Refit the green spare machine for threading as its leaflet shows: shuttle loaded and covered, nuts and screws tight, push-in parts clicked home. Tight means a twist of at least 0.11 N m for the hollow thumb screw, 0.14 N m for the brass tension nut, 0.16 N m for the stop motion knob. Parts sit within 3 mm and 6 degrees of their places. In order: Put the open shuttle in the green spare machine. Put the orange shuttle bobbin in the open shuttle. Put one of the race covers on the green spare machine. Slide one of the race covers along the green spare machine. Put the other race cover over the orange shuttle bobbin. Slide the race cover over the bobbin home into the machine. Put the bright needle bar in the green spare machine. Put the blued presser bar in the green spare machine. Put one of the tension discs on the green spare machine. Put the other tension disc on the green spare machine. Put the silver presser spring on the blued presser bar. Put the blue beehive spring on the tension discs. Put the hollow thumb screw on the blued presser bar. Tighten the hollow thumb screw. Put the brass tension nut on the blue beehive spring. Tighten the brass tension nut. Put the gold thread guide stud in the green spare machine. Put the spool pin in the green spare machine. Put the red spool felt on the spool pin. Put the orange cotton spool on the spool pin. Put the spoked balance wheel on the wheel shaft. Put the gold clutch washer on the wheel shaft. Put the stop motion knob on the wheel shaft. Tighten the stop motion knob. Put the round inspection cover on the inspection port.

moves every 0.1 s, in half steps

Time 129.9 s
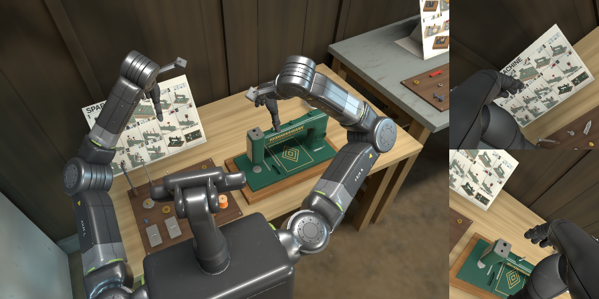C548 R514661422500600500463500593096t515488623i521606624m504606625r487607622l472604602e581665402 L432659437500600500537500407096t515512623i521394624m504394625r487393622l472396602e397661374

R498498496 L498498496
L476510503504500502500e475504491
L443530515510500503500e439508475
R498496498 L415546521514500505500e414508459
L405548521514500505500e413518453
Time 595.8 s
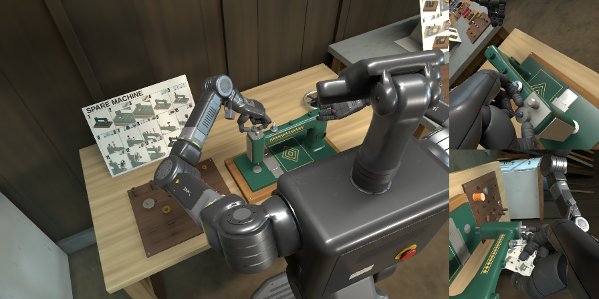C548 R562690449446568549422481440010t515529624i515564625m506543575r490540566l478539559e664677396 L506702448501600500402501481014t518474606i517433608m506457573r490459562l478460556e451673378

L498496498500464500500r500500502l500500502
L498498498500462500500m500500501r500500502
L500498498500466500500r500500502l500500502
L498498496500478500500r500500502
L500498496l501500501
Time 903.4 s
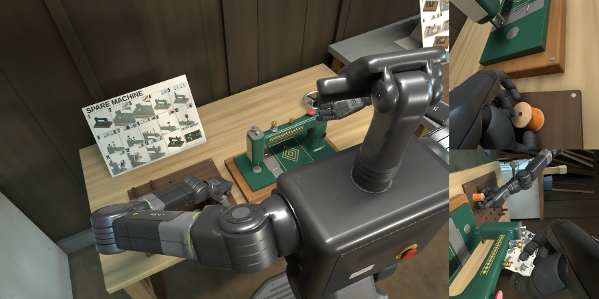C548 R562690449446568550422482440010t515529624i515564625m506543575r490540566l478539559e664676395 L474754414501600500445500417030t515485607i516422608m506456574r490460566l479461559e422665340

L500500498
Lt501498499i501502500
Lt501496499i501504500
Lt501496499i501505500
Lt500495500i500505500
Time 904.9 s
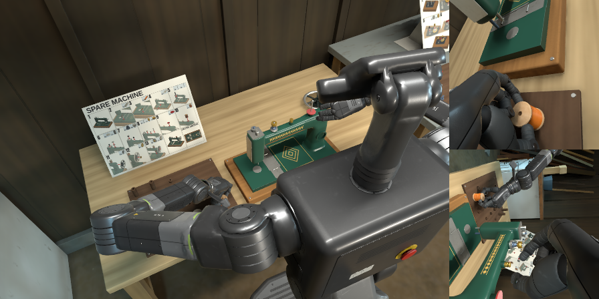C548 R562690449446568549422481440010t515529624i515564625m506543575r490540566l478539559e664677395 L474755413500600500445500417016t517476606i518432608m506456571r490460563l479461557e422665340

Lm500500497r500500497l501499498
Lm500500497l500500498
Lm500500497r500500497l500500498
hold
Lm500500497r500499497l500499498
hold
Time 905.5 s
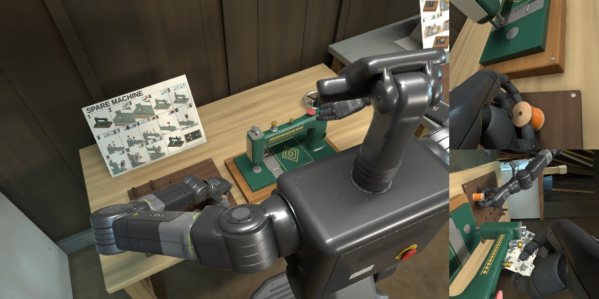C548 R562690449446568549422481440010t515529624i515564625m506543575r490540566l478539559e664677395 L474755413501600500445500417016t517476607i517433608m506456566r491460559l479460554e422665340

L500494498m500500497l500499498
L500490498m500499498r499499499
L500486500
L498486500
L498482500r500499499l500499499
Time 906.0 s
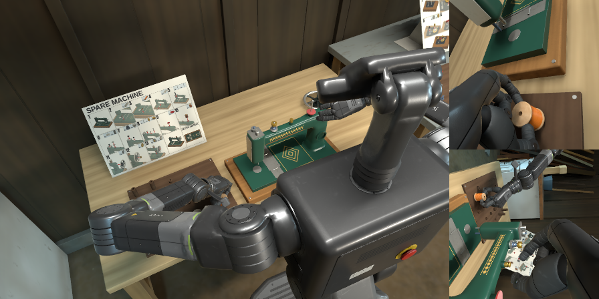C548 R562690449446568549422481440010t515529624i515564625m506543575r490540566l478539559e664677395 L474752413500600500445500417017t517476607i517433608m506455563r490459557l479459552e421664339

L500478498
L500474498
L500474500
L500474500
L500474500
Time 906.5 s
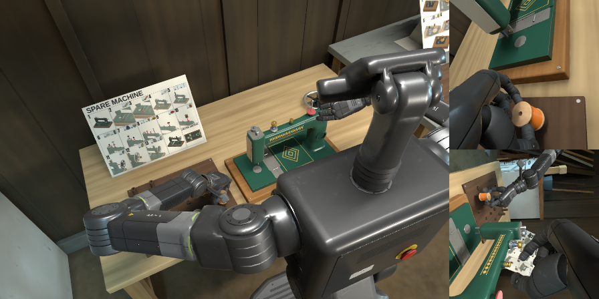C548 R562690449446568549422482440010t515529624i515564625m506543575r490540566l478539559e664677395 L474747413501600500445500417017t517476607i517433608m506455563r490458556l478458551e420661338

L498472498
L500474498
L500484500
L500494500
hold
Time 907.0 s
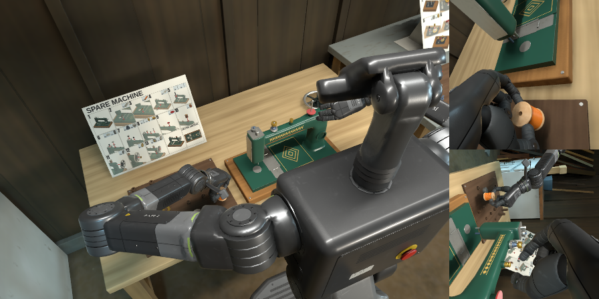C548 R562690449446568549422482440010t515529624i515564625m506543575r490540566l478539559e664677395 L474742413501600500445500417017t517476607i517433608m506455563r490458556l478458551e419659337

hold
L502476502e496484500
L502452504e494474498
L502438506e492470494
L502438502e492472492
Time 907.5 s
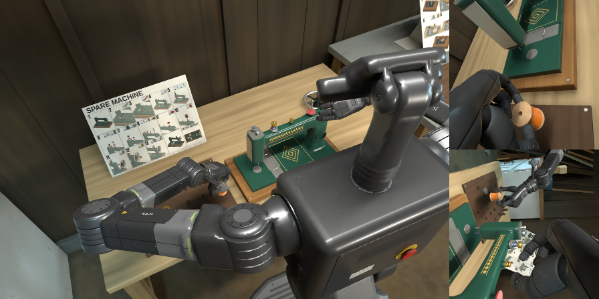C548 R562690449446568549422481440010t515529624i515564625m506543575r490540566l478539559e664677395 L475733414500600500445500417017t517476607i517433608m506455563r490458556l478458551e418655336

L502436502e494472492
L506436504500500500500e496474496
L515432513500502500500e498474508
L525430521500504500500e501474522
L531426526500506500500
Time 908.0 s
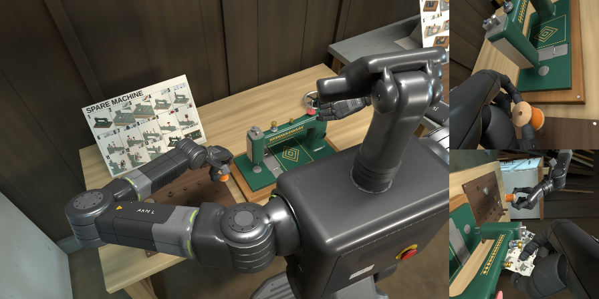C548 R562690449446568549422482440010t515529624i515564625m506543575r490540566l478539559e664676395 L478715417500600500443501417017t517476607i517433608m506455563r490458556l478458551e417648337

L532426528500508500500
L532426528500508500500
L529426526500508500500
L529426526500506500500
L529428526500506498500
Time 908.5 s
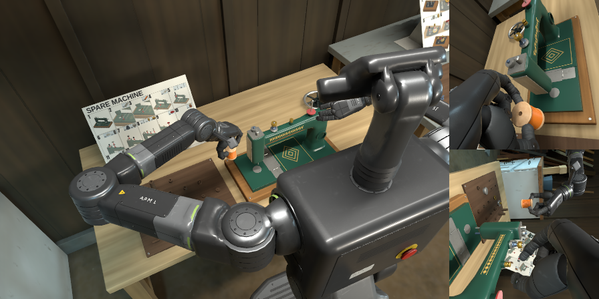C548 R562690449446568549422481440010t515529624i515564625m506543575r490540566l478539559e664676395 L486699424500600500439500421017t517476607i517433608m506455563r490458556l478458551e419641346

L531426526500506498500e514464537
L531428526500508500500
L544444536500510500500
L561468545500510500500
L569480548500510500500
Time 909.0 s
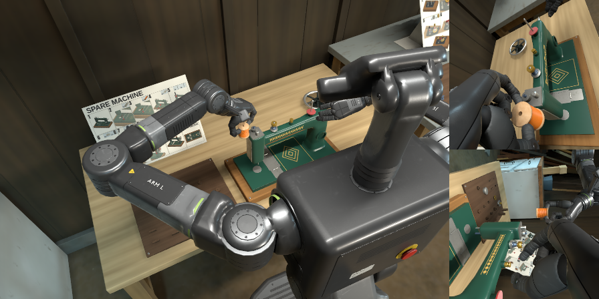C548 R562690449446568550422482440010t515529624i515564625m506543575r490540566l478539559e664676395 L497684433501600500433500426016t517476607i517433608m506455563r490458556l478458551e425634359

L569480546500512500500
Re500500502 L566480542502512500500e550488563
L566480542502512500500e551488561
L569480544502510500500e557490561
L567478544502510500500e559492557
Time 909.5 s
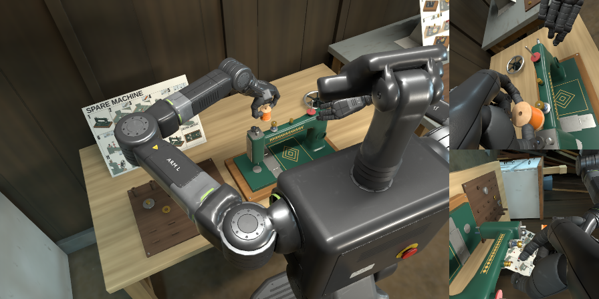C548 R562691449446568549422481440010t515529624i515564625m506543575r490540566l478539559e664676395 L517679447500600500425500434016t517476607i517433608m506455563r490458556l478458551e439632376

L567482544500512500500e563498555
L565476547502512498500e567494552
L562492541500510500500
L564502535502508500500
L566502530502506500500
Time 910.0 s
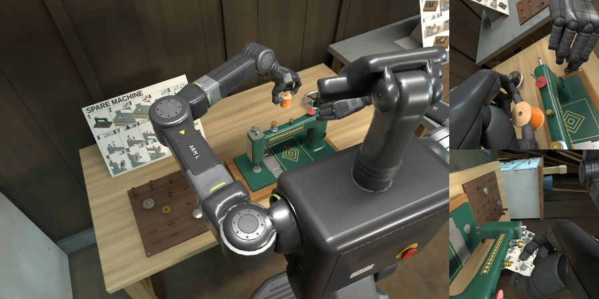C548 R562691449446568549422481440010t515529624i515564625m506543575r490540566l478539559e664676395 L532677457500600499420500441016t517476607i517433608m506455563r490458556l478458551e456632389

L566502528502506500500
L564502529502508500500
L564504531502508500500
L564502533500506498500e580504526
L562502531500506498500
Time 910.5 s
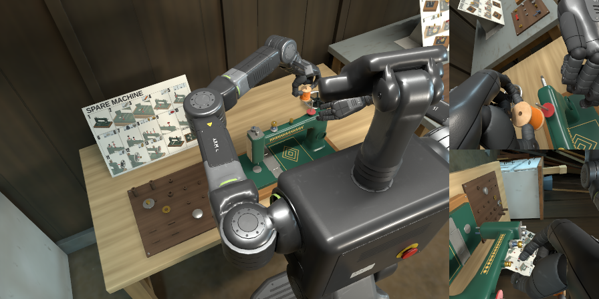C548 R562690449446568549422481440010t515529624i515564625m506543575r490540566l478539559e664676395 L551678467501600499416500446016t517476607i517433608m506455563r490458556l478458551e474634397

L545508522502504500500t498496498r500499500
L527518511
L514518507
L512518507
L508512504
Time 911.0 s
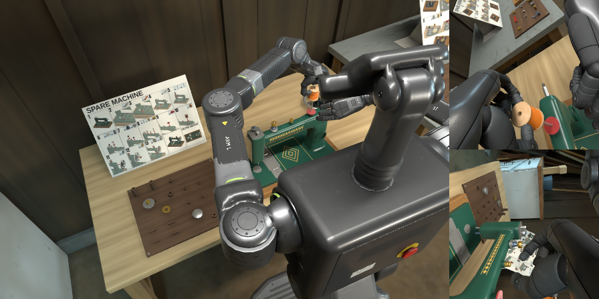C548 R562690449446568549422481440010t515529624i515564625m506543575r490540566l478539559e664676395 L558682470500600500415500447016t516475607i517432608m506455563r490457556l478458551e485637400

hold
hold
hold
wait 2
L498496494
hold
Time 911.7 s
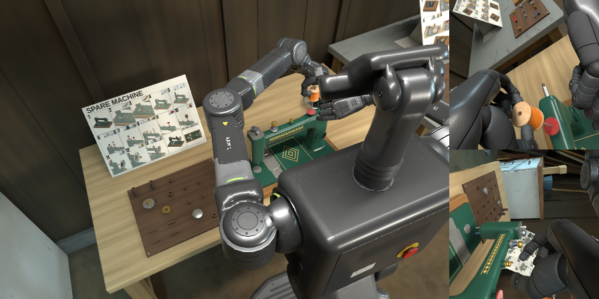C548 R562691449446568549422481440010t515529624i515564625m506543575r490540566l478539559e664676395 L558683470500600500415500447016t516475607i517432608m506455563r490457556l478458551e485637400

L498496494
hold
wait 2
L498498494
L496500492
hold
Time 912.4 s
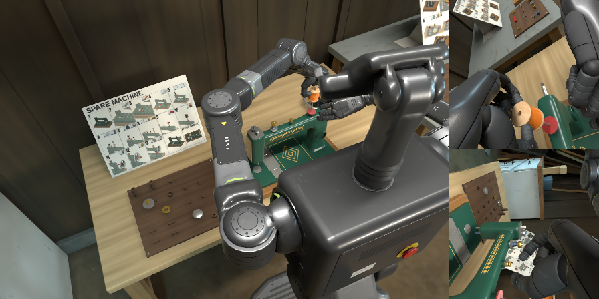C548 R562691449446568549422481440010t515529624i515564625m506543575r490540566l478539559e664676395 L557683469500600500415500447016t516475607i517432608m506455563r490457556l478458551e484637399

hold
Lt501496498
hold
hold
L500496496
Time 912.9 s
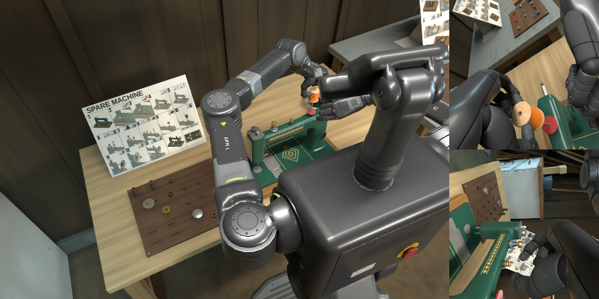C548 R562691449446568549422481440010t515529624i515564625m506543575r490540566l478539559e664676395 L557683469500600500415500447016t517475607i517433608m506455563r490457556l478458551e484637399

L500498494
L500500494
L498502496
L498502498
L498502498
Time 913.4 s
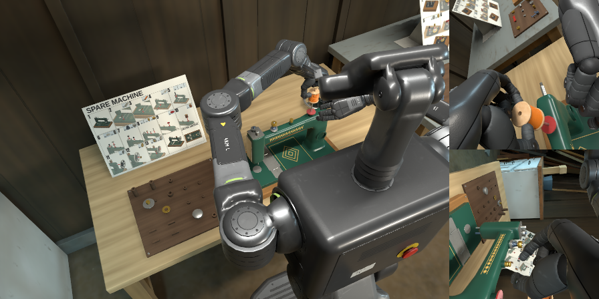C548 R562690449446568549422481440010t515529624i515564625m506543575r490540566l478539559e664676395 L557684469501600500415500447016t517475607i517432608m506455563r490457556l478458551e484638399

L498502496
L498498496
hold
hold
hold
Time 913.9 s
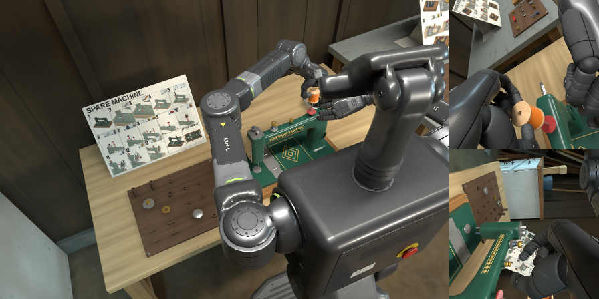C548 R562691449446568549422481440010t515529624i515564625m506543575r490540566l478539559e664676395 L557684469500600500415500447016t517475606i517433608m506455563r490457556l478458551e483638399

hold
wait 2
L500498496
L502498496
L502500496
L500502496
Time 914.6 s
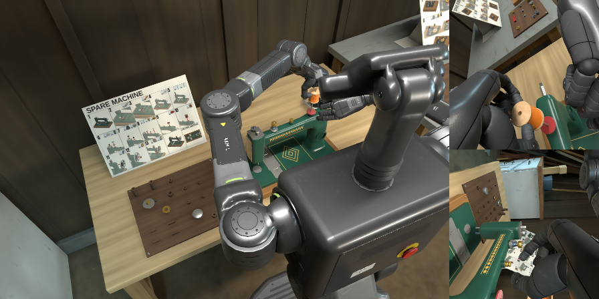C548 R562690449446568549422481440010t515529624i515564625m506543575r490540566l478539559e664676395 L558684469500600500415500447016t517475606i517433608m506455563r490457556l478458551e484638399

hold
L498498498
hold
hold
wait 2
Lt499496499i502508497
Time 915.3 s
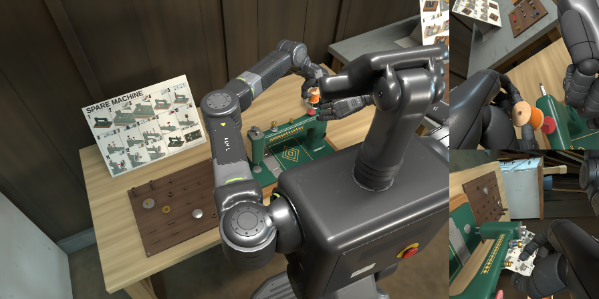C548 R562691449446568549422481440010t515529624i515564625m506543575r490540566l478539559e664676395 L558684469500600500415500447016t517475606i517433608m506455563r490457556l478458551e484638399

hold
L498496496
hold
L498496498
L498496498
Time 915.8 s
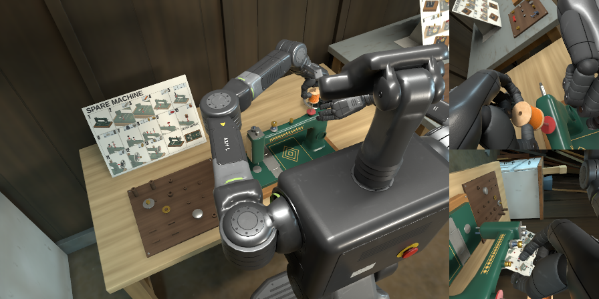C548 R562691449446568549422481440010t515529624i515564625m506543575r490540566l478539559e664676395 L558684469500600500415500447016t516475607i518433608m506455563r490457556l478458551e483638399

hold
L498496496
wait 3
L496498498
hold
hold
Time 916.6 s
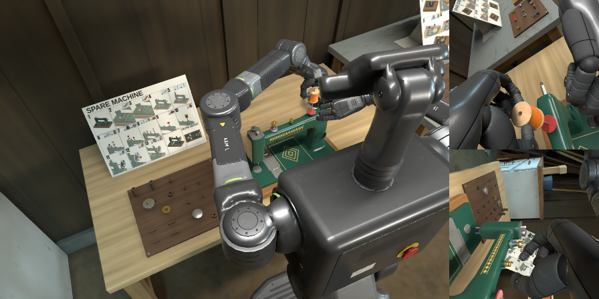C548 R562691449446568549422481440010t515529624i515564625m506543575r490540566l478539559e664676395 L557683469500600500415500447016t516475607i518433608m506455563r490457556l478458551e483638399

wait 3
L500500498
L500502496
L498504496
L498502496
L498502498
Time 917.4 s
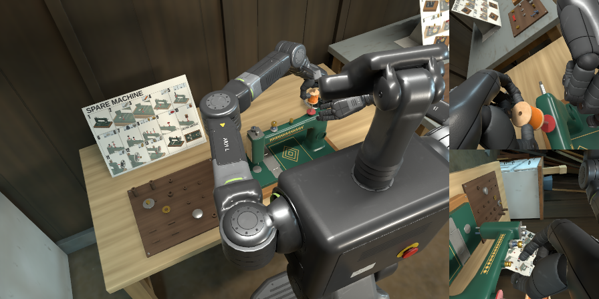C548 R562691449446568549422481440010t515529624i515564625m506543575r490540566l478539559e664676395 L557685469500600500415500447016t516475607i518433608m506455563r490457556l478458551e483638399

L498502498
L498502496
L500502496
L500502498
L500502498
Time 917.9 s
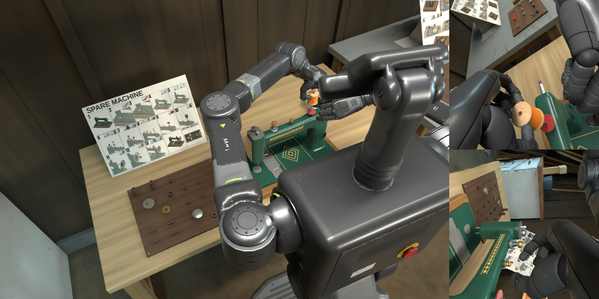C548 R562690449446568549422481440010t515529624i515564625m506543575r490540566l478539559e664676395 L557686469500600500415500447016t516475607i518433608m506455563r490457556l478458551e483639399

hold
L500500496
hold
Lt501496498
hold
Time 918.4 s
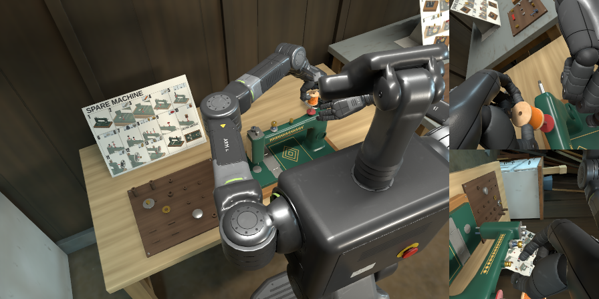C548 R562691449446568549422481440010t515529624i515564625m506543575r490540566l478539559e664676395 L557686469500600500415500447016t517475607i518433608m506455563r490457556l478458551e483639399

L498500496
L498504496
L498508496
L498510498
L498510498
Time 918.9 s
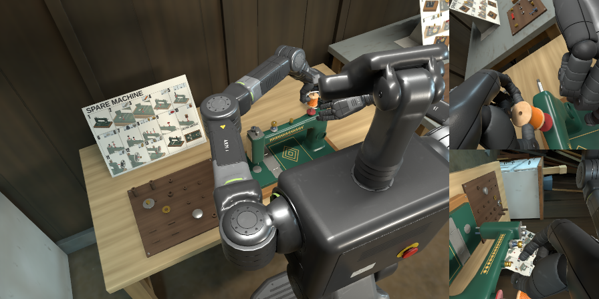C548 R562691449446568549422481440010t515529624i515564625m506543575r490540566l478539559e664676395 L557689469501600500415500447016t517475607i518433608m506455563r490457556l478458551e483640399

L498508498
L498508496
L498508496
L498508496
L498510496
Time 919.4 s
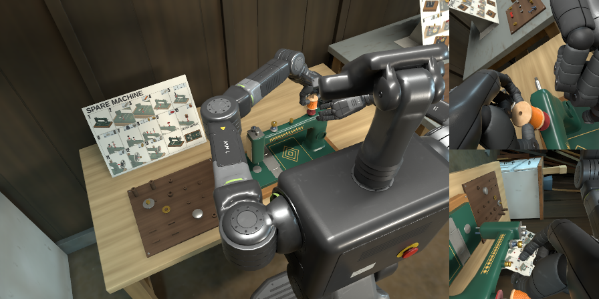C548 R562691449446568549422481440010t515529624i515564625m506543575r490540566l478539559e664676395 L557691469501600500415500447016t517475607i518433608m506455563r490457556l478458551e483642399

L498510496
L500510496
L500510498
L498510496
L498508496
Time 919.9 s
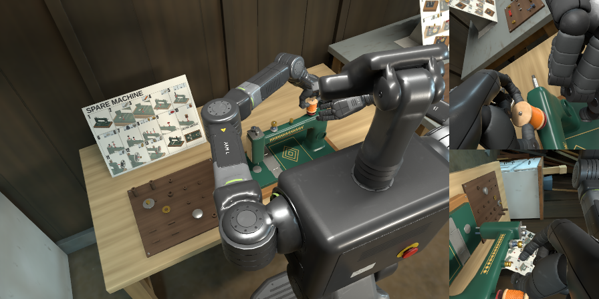C548 R562691449446568549422481440010t515529624i515564625m506543575r490540566l478539559e664676395 L557694469500600500415500447016t517475607i518433608m506455563r490457556l478458551e483644399

L498510496
L498510498
L498510498
L498506498
L498498496
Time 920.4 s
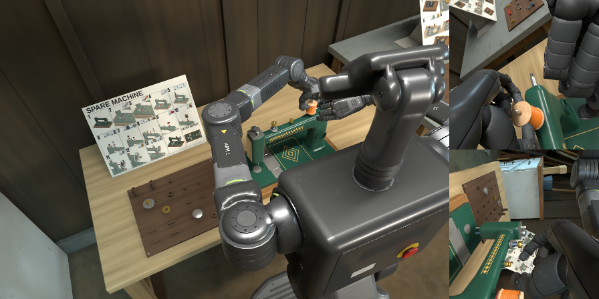C548 R562690449446568549422481440010t515529624i515564625m506543575r490540566l478539559e664676395 L557697469501600500415501447016t518475607i518433608m506455563r490457556l478458551e483646399

hold
hold
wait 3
R500496498t500499500i500501500 Li500507497
R512490497t500493500i500506500 Lt500498500i500503499
R526484499t500488500i500512500 Lt500501500i501500500
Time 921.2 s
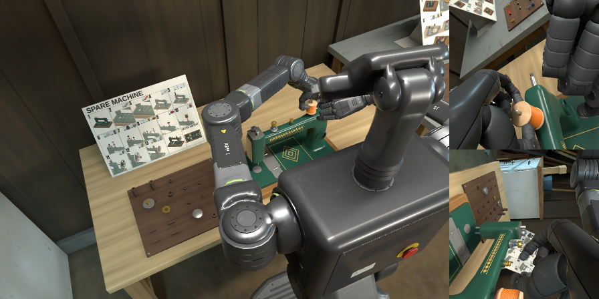C548 R563690449446568549422481440012t515528624i515566625m506543575r490540566l478539559e664675395 L557697469501600500415500447016t518475607i517433608m506455563r490457556l478458551e483645399

R532482500t500489500 Li501499500
R532482502 L500496496t499502500i500499500
R534480502 L500490496t500503500i500498500
R534480500 L498482496t499504500i499497500
R536480500i500501500 L498478496t499506500i499493500m500501504r500502504l500501501
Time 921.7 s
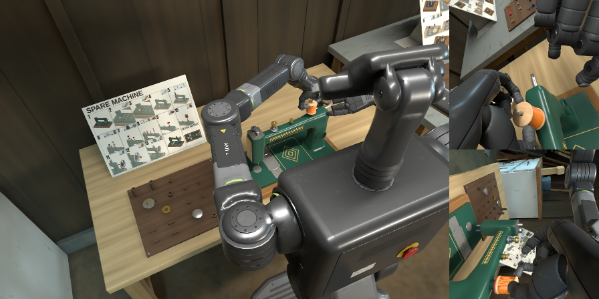C548 R572685450446568549422481440028t515517624i515576625m506543575r490540566l478539559e669670390 L557695469500600500415500447021t517479607i518430608m506455563r490457556l478458551e483645399

R534482500 L500476496t499503499m500500506r500501503l501502505
R532482502 L500464498i499496499m500500506r500503504l500501504
R532482502 L500452498i499499499m500500506r500501505l500501503
R534482502 L500446498m500501505l501502503
R532484500 L500450496m500501504r500500504l501502503
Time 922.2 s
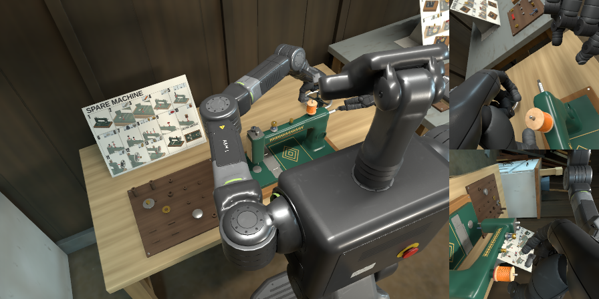C548 R581681451446568549422481440029t515517624i515577625m506543575r490540566l478539559e671669386 L557686469500600500415500447027t516482606i516424607m506456572r490460563l479461556e483640399

R520490499 L500466498
R506494498 Lr500500502
Ll500499501
hold
L498498496
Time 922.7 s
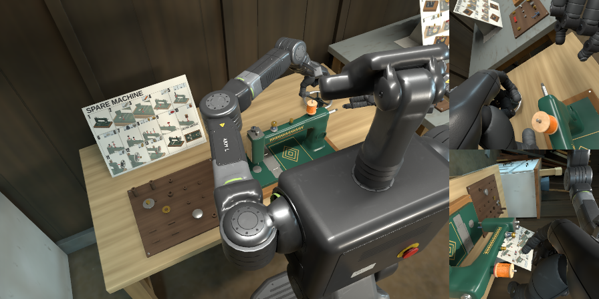C548 R584680451446568549422481440029t515517624i515577625m506543575r490540566l478539559e671670385 L557682469500600500415500447026t516482606i516424607m506457574r490460566l479461559e483638399

Ll500500501
R498498496
R496496496
hold
hold
R498498496
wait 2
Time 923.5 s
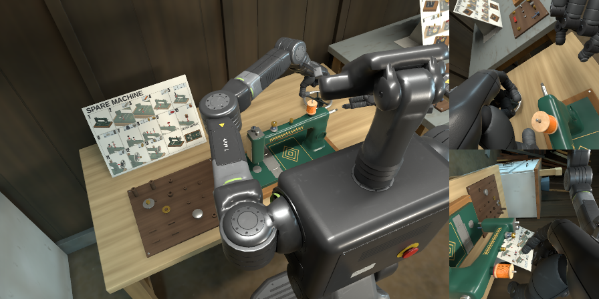C548 R584680451446568549422481440029t515517624i515577625m506543575r490540566l478539559e671669385 L557682469500600500415500447026t516482606i516424607m506457574r490460566l479461560e483638399

L498498494 B501499500
L496498492 B502498500
L493498490 B503496500
L493498488 B504495500
L493498484 B506494500
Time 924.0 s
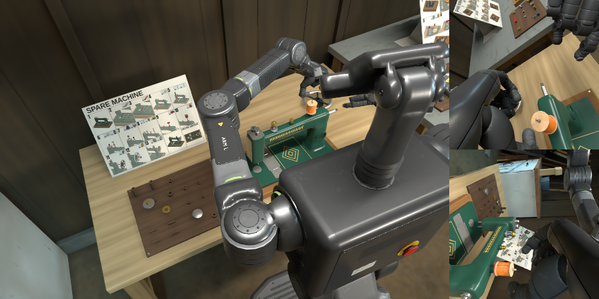C548 R584680452446568550422482440029t515517624i515577625m506543575r490540566l478539559e672670387 L557682469500600500415500447026t516482606i516424607m506457574r490460566l479461560e482638400

L491498480 B507493501
L487498479e478492495 B507492501
L487498477e478490495 B508491501
L488496473 B509490500
L486500473 B509490500
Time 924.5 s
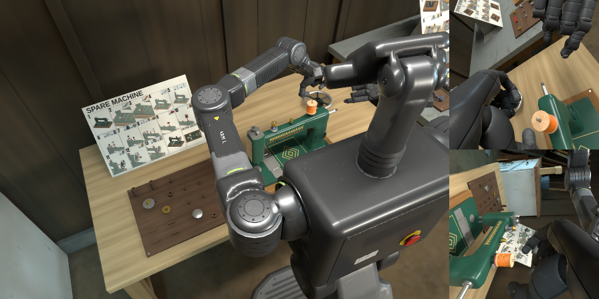C548 R587680458446568549422481440029t515517624i515577625m506543575r490540566l478539559e674669392 L557682469500600500415500447026t516482606i516424607m506457574r490460566l479461560e478637404

L484498473 B509489500
L484498469 B510488501
L484496467 B511488501
L486498469 B512488501
L484498469 B512487500
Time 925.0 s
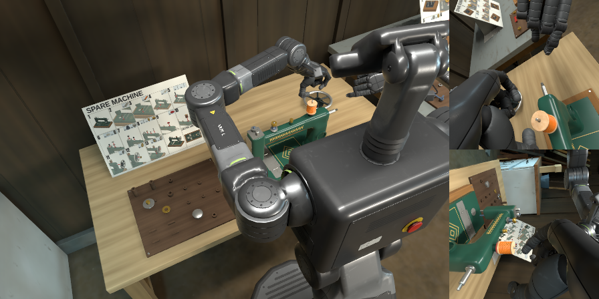C548 R590680465445568549422481440029t515517624i515577625m506543575r490540566l478539559e678669400 L557682469500600500415501447026t516482606i516424607m506457574r490460566l479461560e473636408

L482498469 B512487500
L484498467 B512487501
L484498465 B511487501
L482498467500502500500 B511487501
L484498467 B511487500
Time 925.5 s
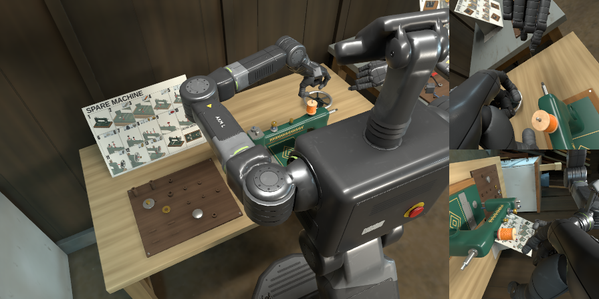C548 R594680473445568549423481440029t515517624i515577625m506543575r490540566l478539559e682669408 L557682469501600500415501447026t516482606i516424607m506457574r490460566l479461560e470636413

L484498469e479490489 B511488500
L486498471 B510489500
L486498473 B509490501
L487498475 B509490501
L489498477 B508491501
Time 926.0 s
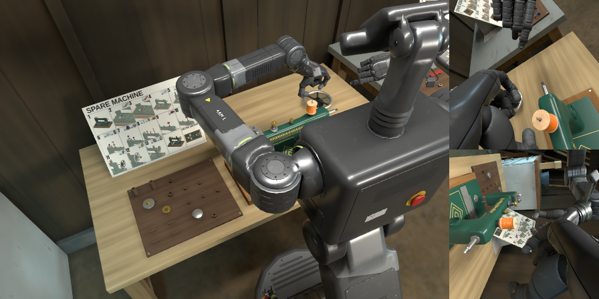C548 R597680480445568549423481439029t515517624i515577625m506543575r490540566l478539559e685669415 L556682469501600500415501447026t516482606i516424607m506457574r490460566l479461560e467635416

L491498478 B507492500
L491498480 B506493500
L491496482 B506494500
L493498486 B504495501
L493498488 B503496500
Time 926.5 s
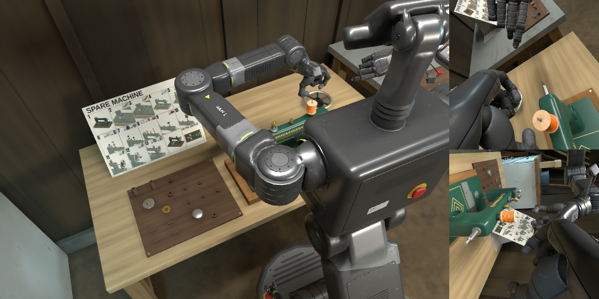C548 R599680485445568549423481439029t515517624i515577625m506543575r490540566l478539559e687669420 L556682469500600500415501447026t516482606i516424607m506457574r490460566l479461560e466634418

hold
B501499500
hold
L498498496
hold
hold
